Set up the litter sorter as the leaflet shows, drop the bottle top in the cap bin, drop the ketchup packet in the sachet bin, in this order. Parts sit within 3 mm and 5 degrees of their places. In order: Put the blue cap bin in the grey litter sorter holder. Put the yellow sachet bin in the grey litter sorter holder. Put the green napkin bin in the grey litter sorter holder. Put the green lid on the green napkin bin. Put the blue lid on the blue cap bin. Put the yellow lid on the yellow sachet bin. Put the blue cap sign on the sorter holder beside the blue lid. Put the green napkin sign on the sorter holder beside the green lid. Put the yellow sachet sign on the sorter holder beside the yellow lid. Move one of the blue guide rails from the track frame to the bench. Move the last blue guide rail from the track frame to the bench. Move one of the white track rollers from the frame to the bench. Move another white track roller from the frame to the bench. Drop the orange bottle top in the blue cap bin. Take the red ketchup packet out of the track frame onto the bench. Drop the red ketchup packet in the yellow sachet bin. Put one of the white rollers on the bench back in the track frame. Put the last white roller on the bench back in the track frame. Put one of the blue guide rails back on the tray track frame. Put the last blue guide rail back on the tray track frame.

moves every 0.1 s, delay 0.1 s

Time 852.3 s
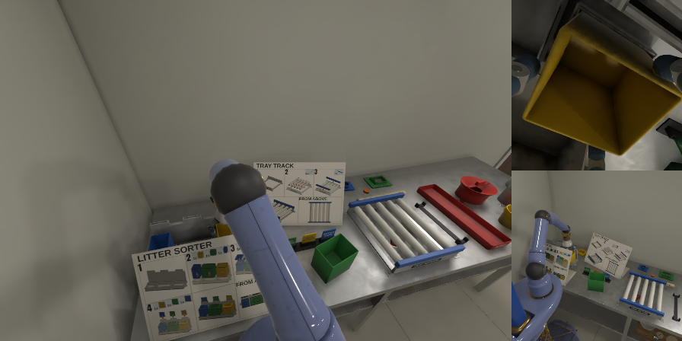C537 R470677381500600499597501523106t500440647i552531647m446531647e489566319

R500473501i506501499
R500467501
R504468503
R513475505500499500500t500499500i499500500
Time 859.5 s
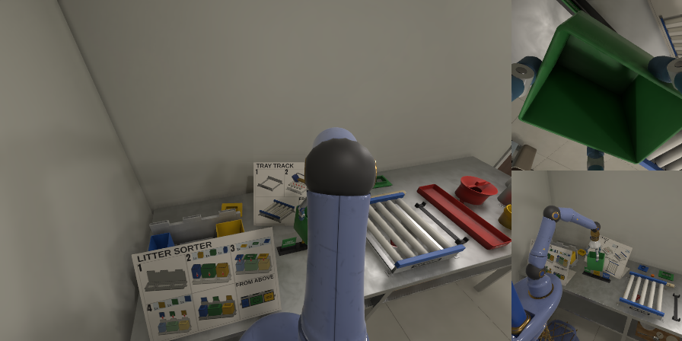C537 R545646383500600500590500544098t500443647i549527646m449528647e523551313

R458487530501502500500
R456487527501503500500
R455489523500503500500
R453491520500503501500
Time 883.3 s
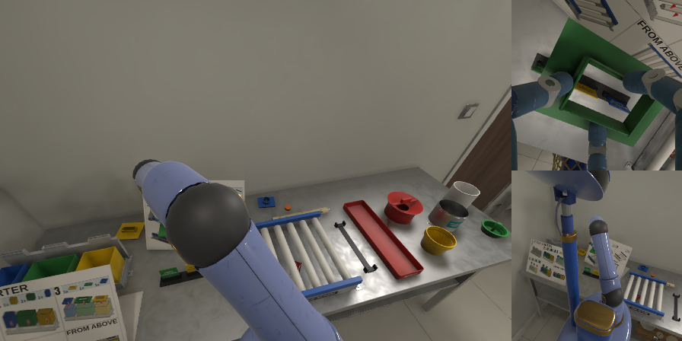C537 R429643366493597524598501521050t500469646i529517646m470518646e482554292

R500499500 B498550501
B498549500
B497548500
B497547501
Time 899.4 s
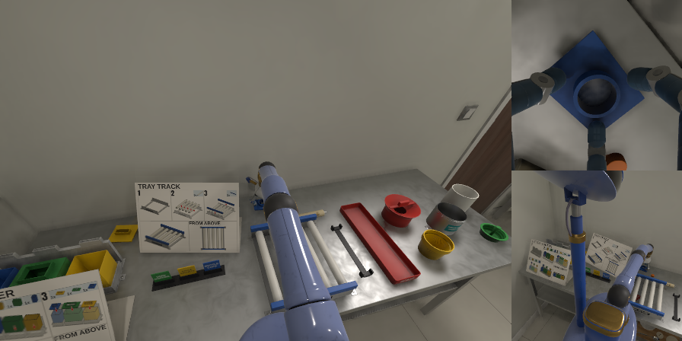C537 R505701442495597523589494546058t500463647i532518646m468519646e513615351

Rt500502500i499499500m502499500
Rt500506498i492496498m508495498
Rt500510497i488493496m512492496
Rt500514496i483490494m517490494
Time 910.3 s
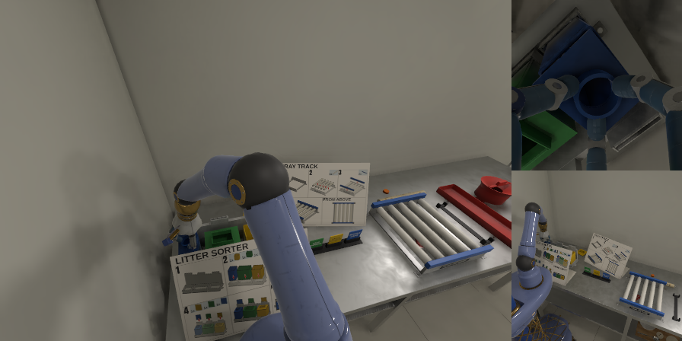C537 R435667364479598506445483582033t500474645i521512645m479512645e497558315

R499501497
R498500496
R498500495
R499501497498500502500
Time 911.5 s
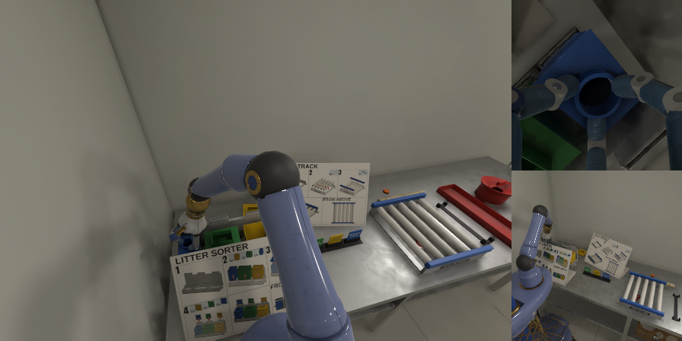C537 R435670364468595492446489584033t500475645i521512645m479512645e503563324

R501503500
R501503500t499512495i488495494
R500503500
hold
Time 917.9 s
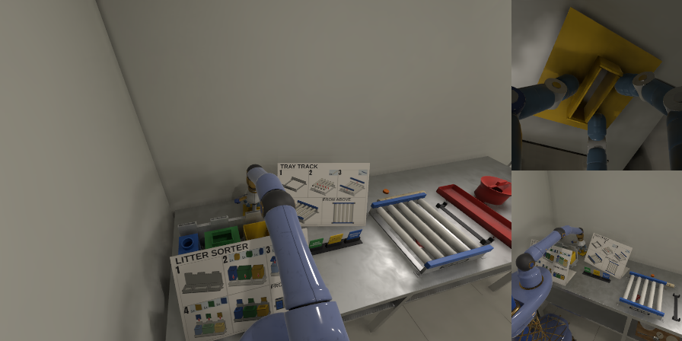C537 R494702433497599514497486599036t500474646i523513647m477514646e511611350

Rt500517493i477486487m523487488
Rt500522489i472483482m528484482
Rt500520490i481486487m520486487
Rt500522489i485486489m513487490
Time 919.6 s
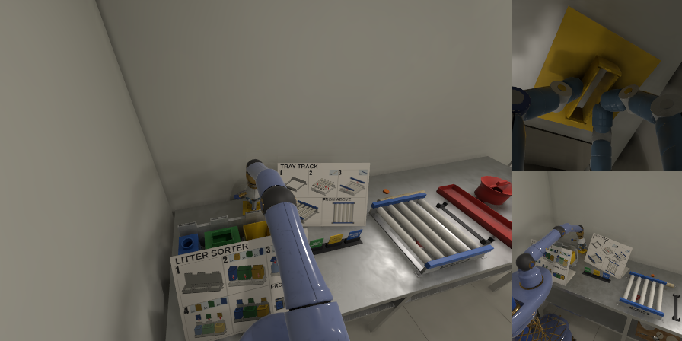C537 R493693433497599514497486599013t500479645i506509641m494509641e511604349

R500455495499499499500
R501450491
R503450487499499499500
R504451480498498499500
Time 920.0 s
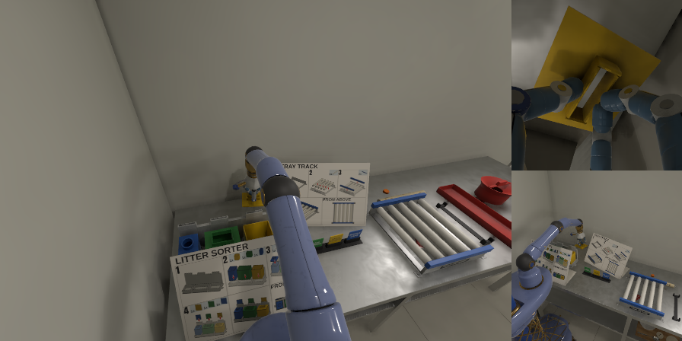C537 R494674430497599514495486599013t500479645i506509641m494509641e512589344

R504454472498497498500
R504463463498496498500
R505472455497495497500
R506484449496494497500
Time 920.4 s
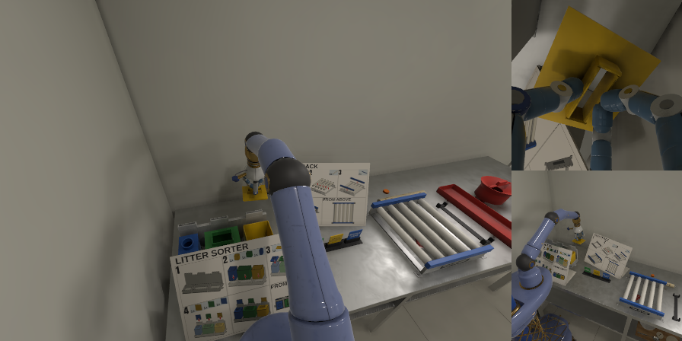C537 R496655414500599512489488599013t500479645i506509641m494509641e513568332

R506494446496494497500
R505502445496494497500
R505508447496494496500
R503516456497495497500
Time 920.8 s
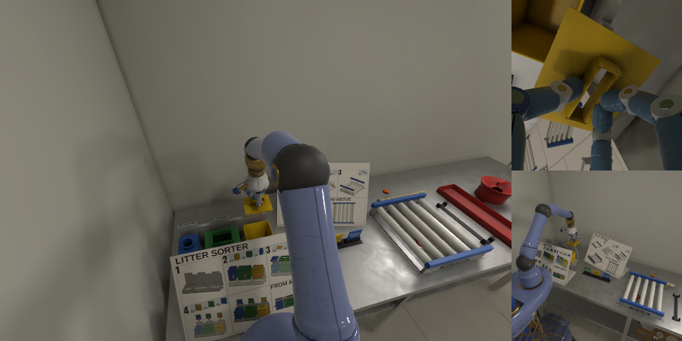C537 R498654394503600508481492598013t500479645i506509641m494509641e515554317

R502521466497497498500
R501521479497498498500
R499518491
R499512496
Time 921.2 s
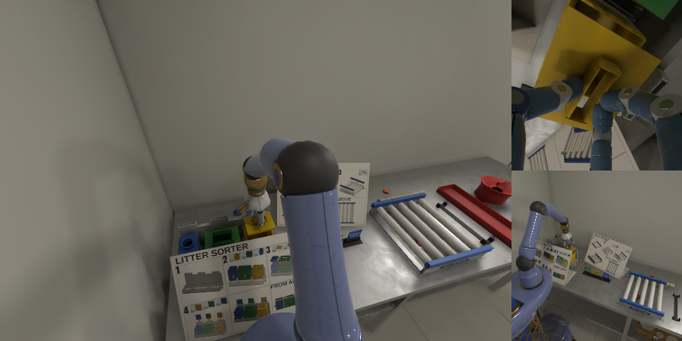C537 R499663381506600506476496597013t500479645i506509641m494509641e514553315

R500505498
R500501499t500521489
hold
hold
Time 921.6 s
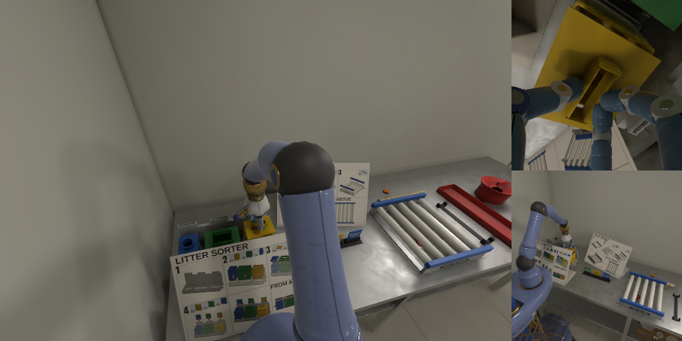C537 R498665381506600505476496597013t500479645i506509641m494509641e514553316

hold
hold
R500502499
R501504499
R501505499501500500500
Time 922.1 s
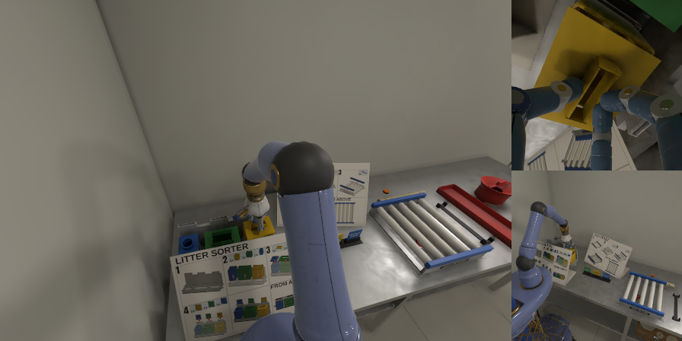C537 R498666380506600505476496597013t500479645i506509641m494509641e514554316

R501505499
R500504500
R499503501
R498502501
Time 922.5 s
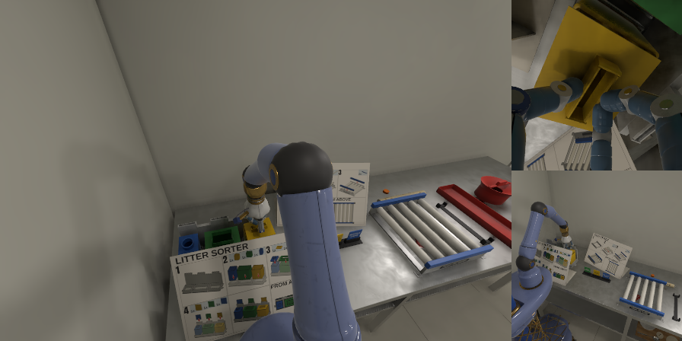C537 R498668380506600506476496597013t500479645i506509641m494509641e513554317

R497501502
R496500503
R496500502501500501500
R499502500502500503500
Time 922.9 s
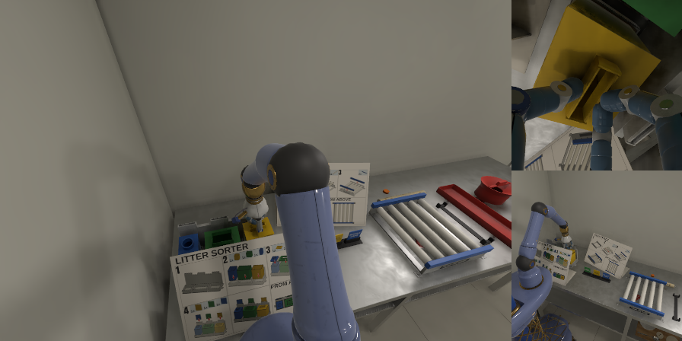C537 R497668381505600506476495597013t500479645i506509641m494509641e513555317

R502503498504500505500
R504503497504500506500
R503503497504500506500
R503503498504500505500
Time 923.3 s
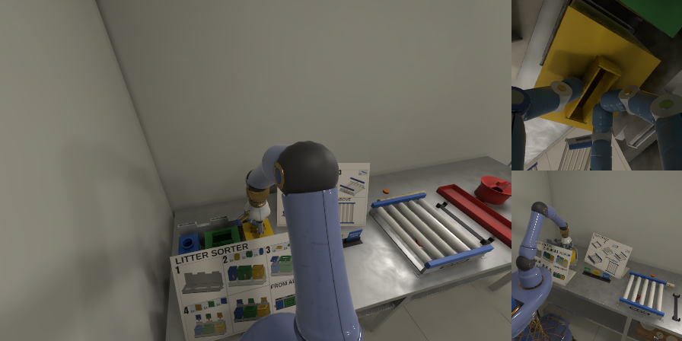C537 R498670381497599512477488596013t500479645i506509641m494509641e516553316

R503503499503500504500
R502503499
R500500500500500500500
R501500500
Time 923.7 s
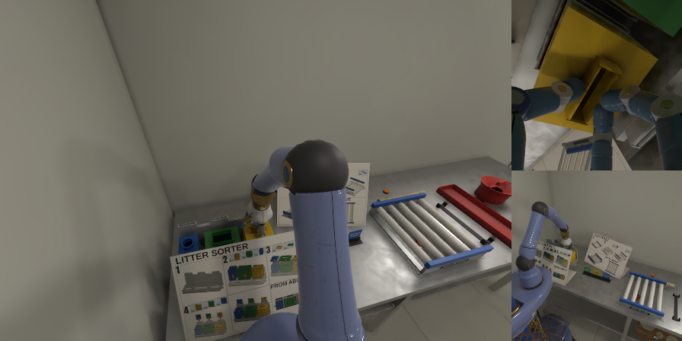C537 R498670380494599515477484596013t500479645i506510641m495510641e518552315

R501500500
hold
hold
hold
R501496499
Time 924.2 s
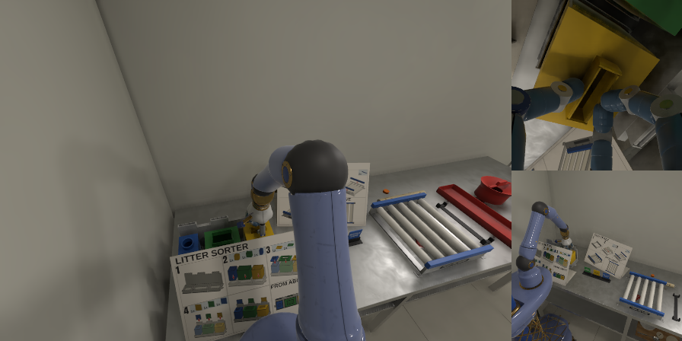C537 R498671380494599515477484596013t500479645i506510641m495510641e518552315

R501493499
R500493499
R500493499499500501500
R500493500497500503500
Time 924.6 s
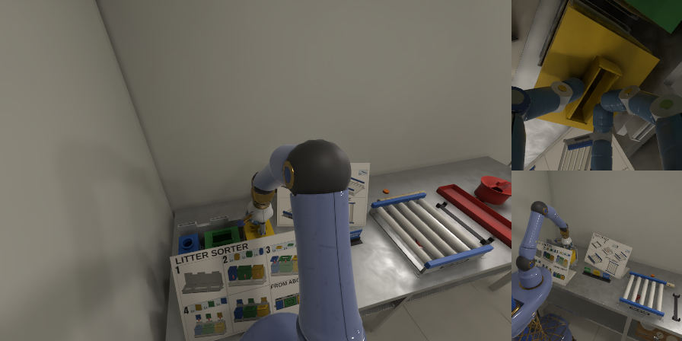C537 R499668380494599514477485596013t500479645i506510641m495510641e519551313

R501493500494501505500
R501494501493501506500
R500495501493500505500
R500496501495500503500
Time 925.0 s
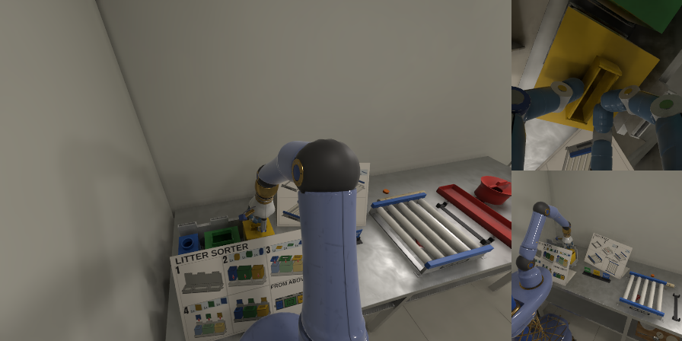C537 R498665380487599505479492597013t500479645i506510641m495510641e523552315

R500498501498500502500
R500499500499500501500
hold
hold
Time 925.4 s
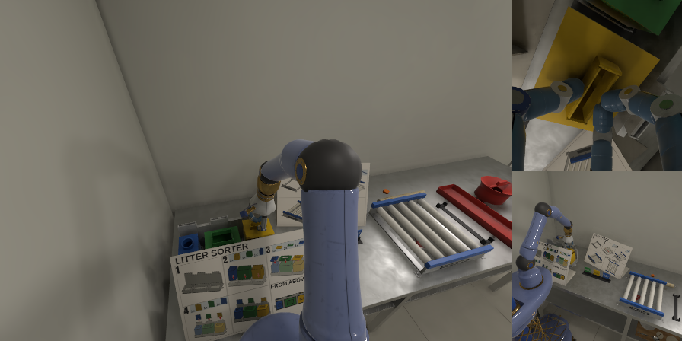C537 R498665380485599503479494598013t500479645i506510641m495510641e524553316

hold
R500502500
R500505500
R501506499
R501505499
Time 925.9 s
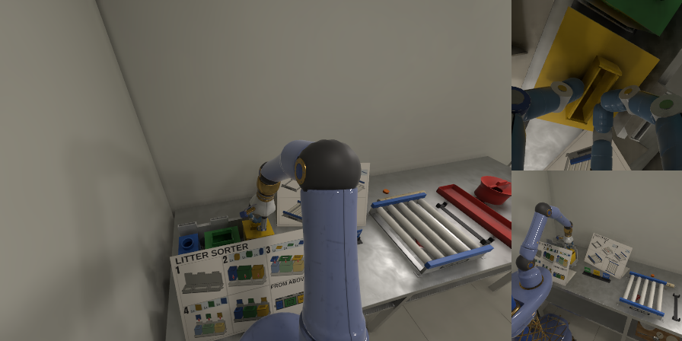C537 R499666380485599503479494598013t500479645i506510641m495510641e524553317

R500505500
R500505501
R500503501
R502501502
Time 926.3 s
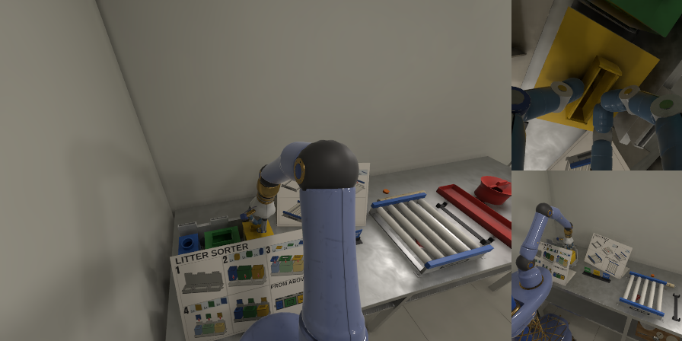C537 R499668380485599503479494598013t500479645i506510641m495510641e524554318

R503500504
R503499505
R502500504502500499500
R501502500504500498500
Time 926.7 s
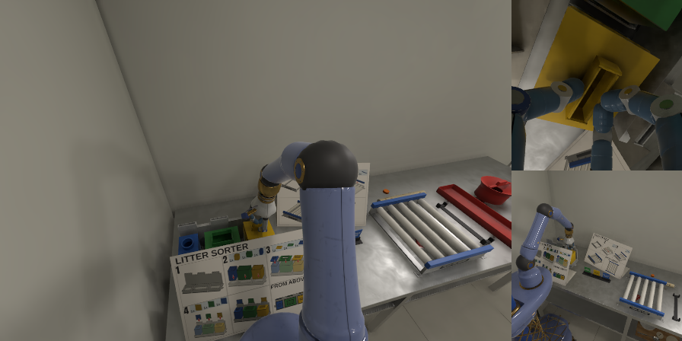C537 R500668382485599503479494598013t500479645i506510641m495510641e524555319

R499503497506500497500
R499503497507500497500
R498502497506500497500
R499502497505500497500
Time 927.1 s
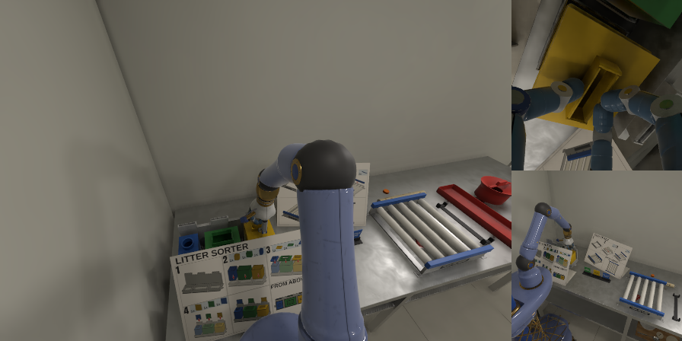C537 R499670381489599512479486597013t500479645i506510641m495510641e521553316

R499502498504500498500
R498502497
R499503498501500500500
R500504499
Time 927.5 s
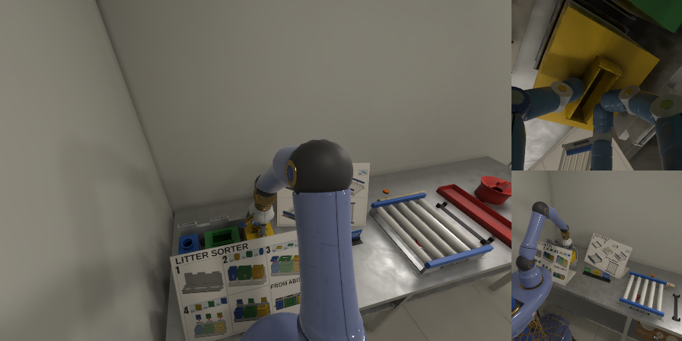C537 R499671380491598517478482596013t500479645i506510641m495510641e519552315

R501504499
R500500500
R500500500
hold
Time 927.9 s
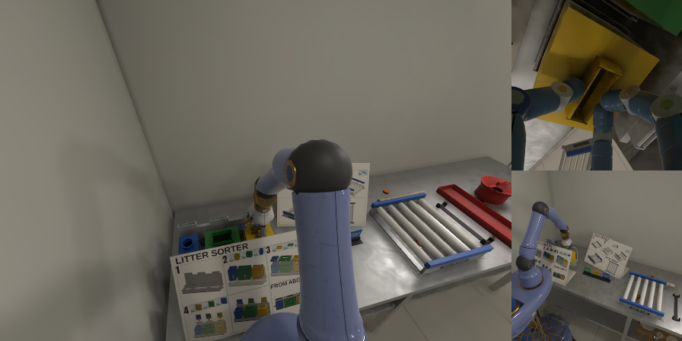C537 R499671380491598517478482596013t500479645i506510641m495510641e519552315

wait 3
Ri485488488m514488489
Rt500517492i489490491m510491492
Rt500506497i502498499m497498500
Rt500494501i516503504m485505505
Rt500492502i519504506m482507506
R500500500t500491502i519507506m481507506
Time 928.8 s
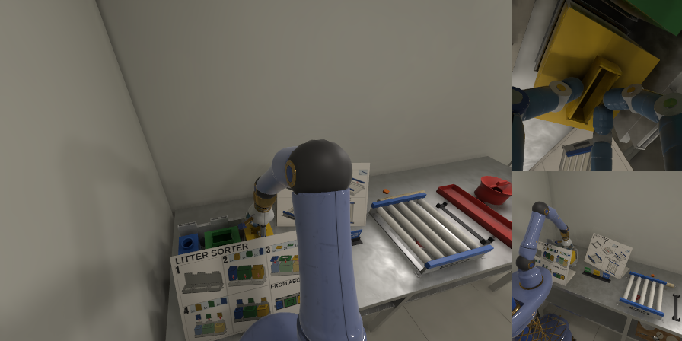C537 R499671380491598517478482596031t500475645i519513645m482515645e519552315

Rt500493502i513504503m487502503
Rt500493502i504501501m495499501
Rt500493502i500499500m499498500
R500499499
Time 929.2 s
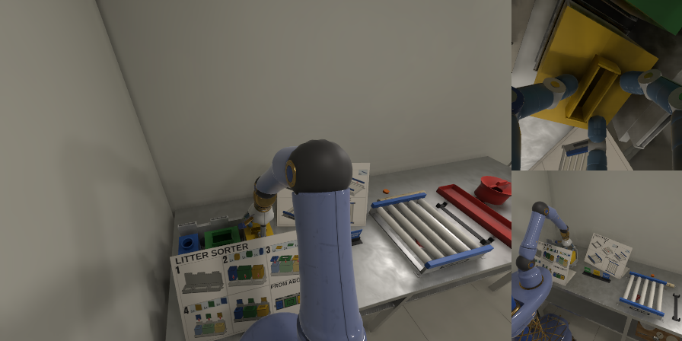C537 R499671380491598517478482596043t500473646i527515647m474515647e519552315

R501497499
R502490500
R504482501t500499500
R515481502499500499500t500503499
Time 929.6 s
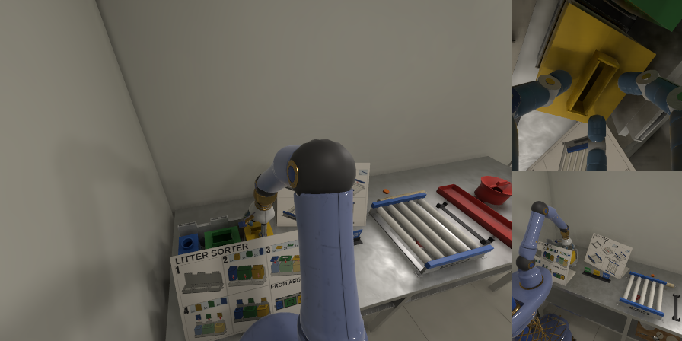C537 R501666380492598517478482596046t500467647i526515647m474515647e520550312

R530487503i498499499m502499499
R544493504498501499500t500507499i495497499m505497499
R553497504497501499500i495497500m505497500
R556499505497501499500t500505500
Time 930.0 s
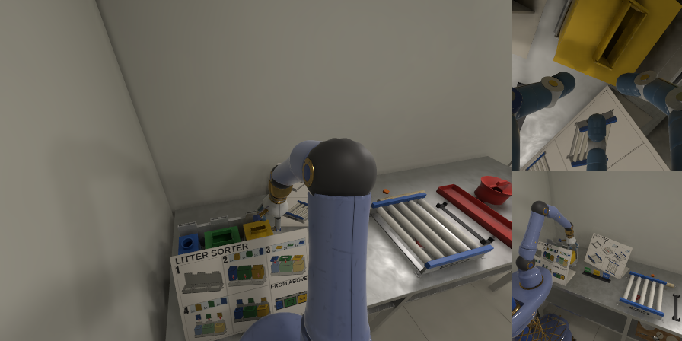C537 R520663382493599513479486597035t500474646i522512647m478513647e527549311

R556502506497501498500t500501500i499499500m501499500
R555503506498501498500t500508498i490494496m509495496
R553504505498501498500t500502500i499499500m501499500
R553505504497501498500t500506498i492496497m507496497
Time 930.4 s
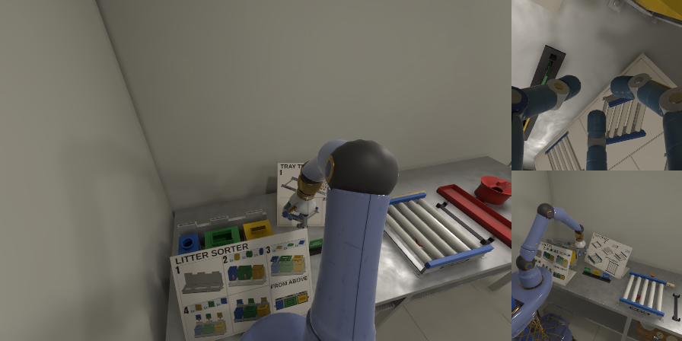C537 R541664384495599510480489597023t500479646i516509645m483510645e536552314

R554505504t500498501i504502502m497502502
R555505505498501498500
R556504505497501498500
R555506506
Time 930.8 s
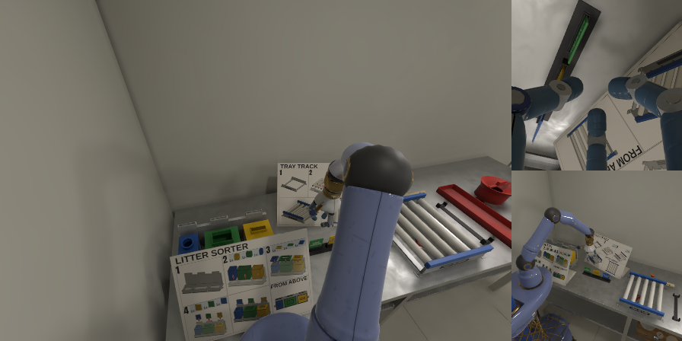C537 R566666386497600506481494598028t500477646i519511647m481511646e546558319

R555509506498501498500i501501500
R555512505498501498500
R553516506498500498500
R547519505498500498500
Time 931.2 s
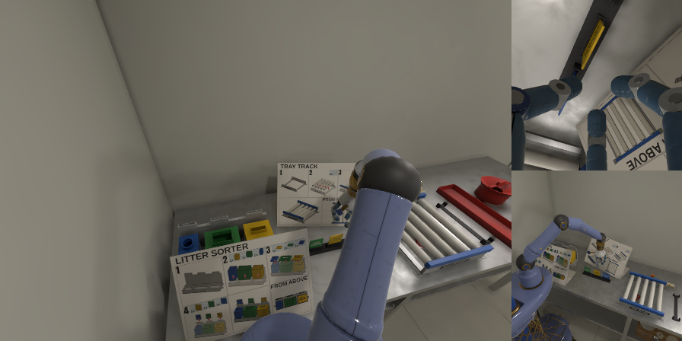C537 R589671388499600502481498598030t500477646i520511647m480511647e558568324

R539521504499501498500
R526520502
R514518500500500499500
R505513499
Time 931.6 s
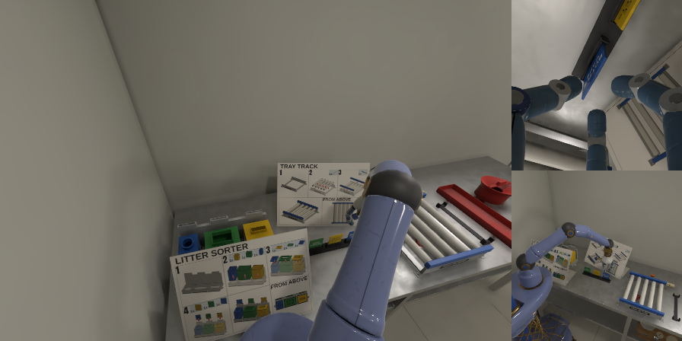C537 R602680389500600500482500598030t500477646i520512647m480511647e564578328

R501506500
R500502499
hold
R500500500
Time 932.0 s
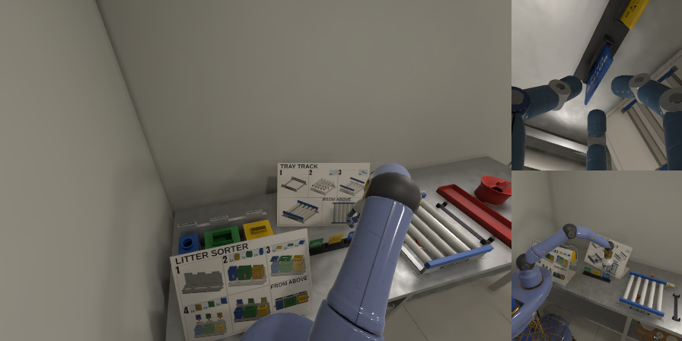C537 R602682388500600500482500598030t500477646i520512647m480511647e565579329

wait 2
R499505501
R499512503
R499515503
R499515501
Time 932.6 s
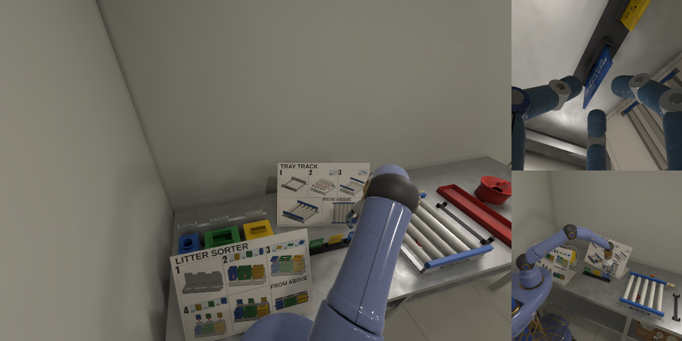C537 R602685389500600500482500598030t500477646i520512647m480511647e565581330

R499512500
R500509501t500501500i499499500m501499500
R500506501t500505500i496497500m504497500
R500504500
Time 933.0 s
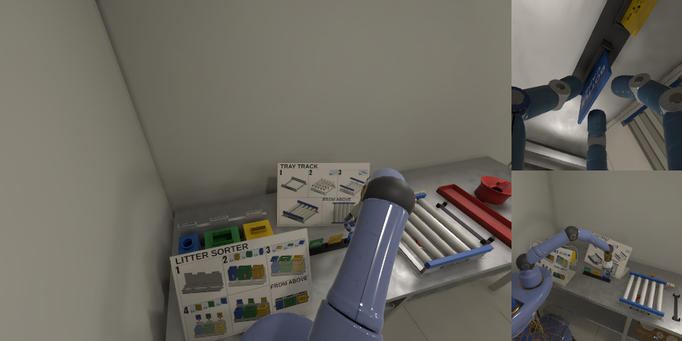C537 R602690390500600500482500598029t500477646i520511647m481511647e566584331

Rt500505500i495498500m505497500
Rt500505500i495498500m504498500
Rt500504499i494497498m506497498
Rt500501500i499499500m501500500
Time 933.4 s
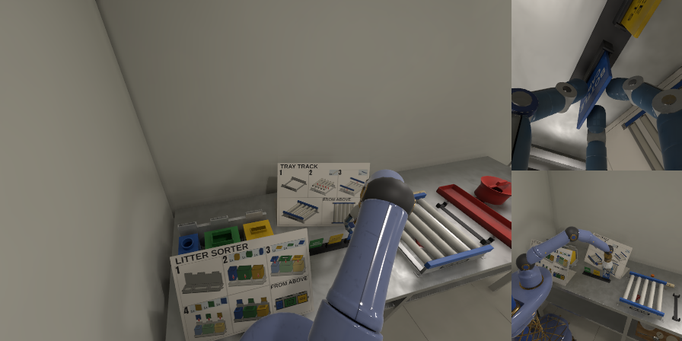C537 R602691390500600500482500598016t500484646i514508647m486508647e566584331

Rt500504500i496497500m504498500
Ri497498501
Rt500504500i496498500m504498500
Rt500504500i495497500m504497500
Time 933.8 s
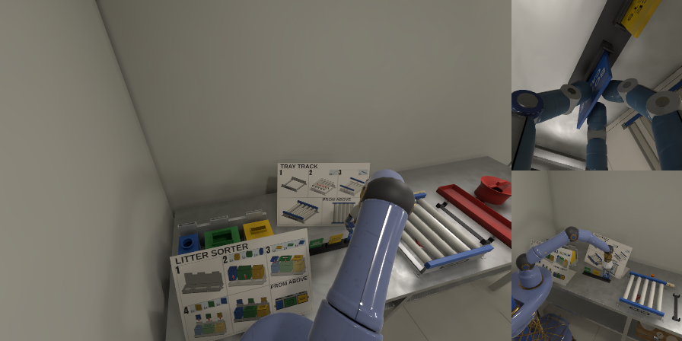C537 R602691390500600500482500598007t500488646i510506647m490506647e566584331

Rt500499500i495497500m505497500
Rt500499500i495497500
Rt500503499i497498498m503498498
Rt500514494i486492490m514492490
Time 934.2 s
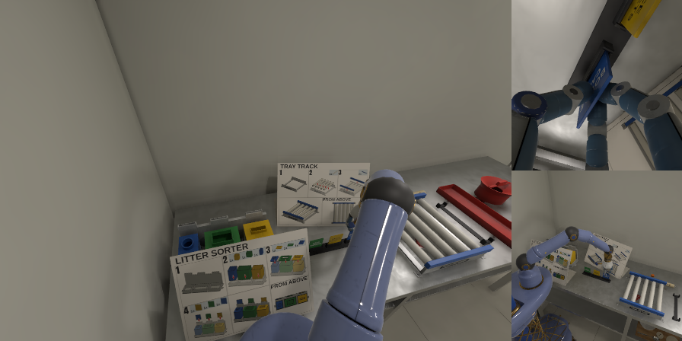C537 R602691390500600500482500598004t500487647i507504648m493505648e566584331

Rt500522488i476486480m524486480
R500496500t500524484i472483474m528483475
R499491500i473484475
R499486500t500523485i473484476m527484477
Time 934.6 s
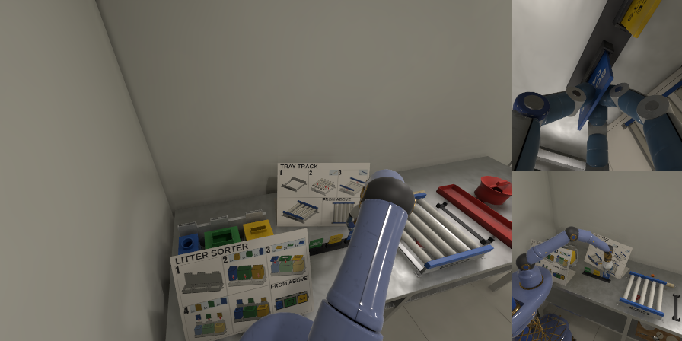C537 R602690390500600500482500598000t500491646i505503646m495504645e566583331

R500483500
R501483500
R500486500
R500492501
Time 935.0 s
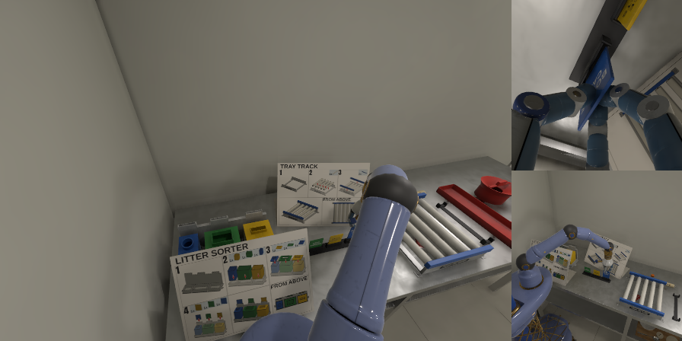C537 R602683390500600501482500598000t500491646i505504646m495504645e565579329

hold
hold
hold
R499489499
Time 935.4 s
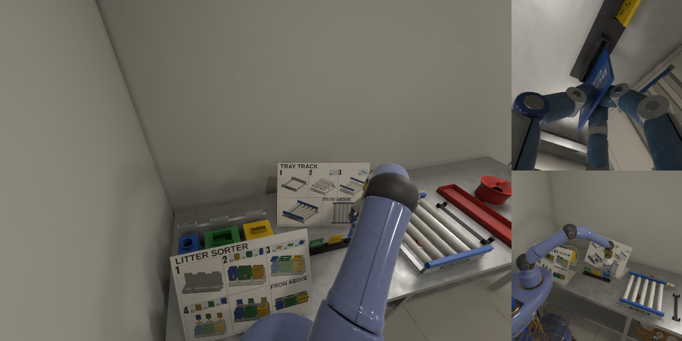C537 R602682390500600500482500598000t500491646i505504646m495504645e565579329

R495478499
R484469498
R473464498499500501500
R463466498
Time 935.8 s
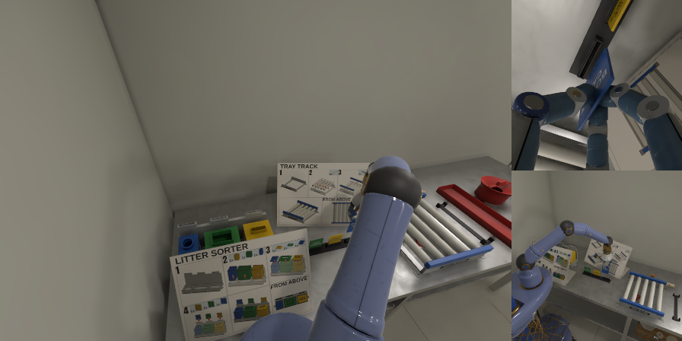C537 R595670389500600500482500598000t500491646i505504646m495504645e559571326

R456471498
R450478497499500501500
R448483497499500502500
R448487498
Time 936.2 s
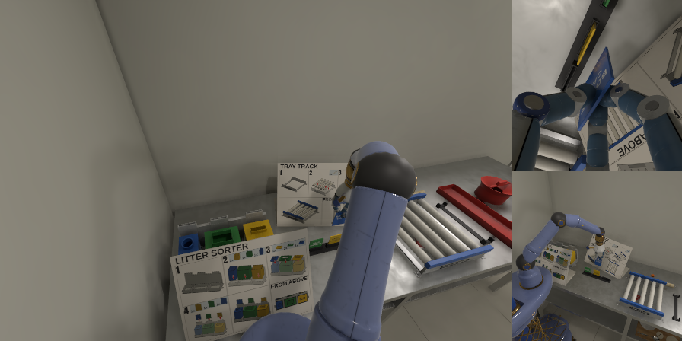C537 R572659388499600500482500598000t500491646i505504646m495504645e548560321

R447489498
R446490498500500502500
R446490499
R447491498
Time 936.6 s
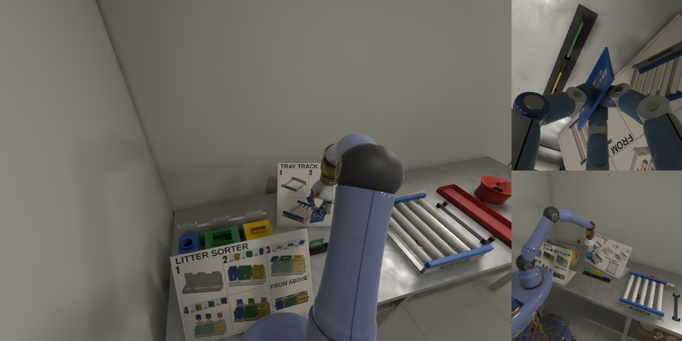C537 R548654387497600500482499598000t500491646i505504646m495504645e538554317

R446492498499499501500
R446492497499500502500
R446492497
R446491496
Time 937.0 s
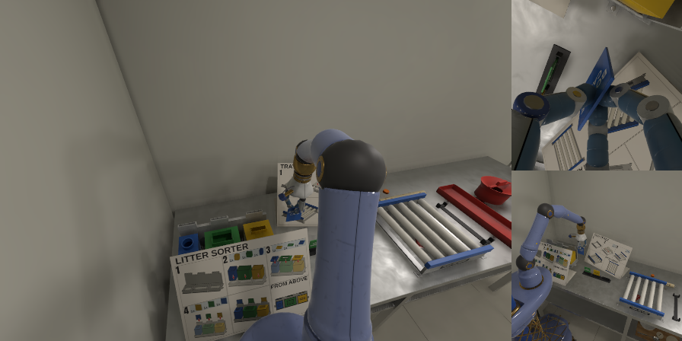C537 R527651386496600500482500598000t500491646i505504646m495504645e529552314

R446490496500499502500
R447491496
R447492497
R445493498499500501500
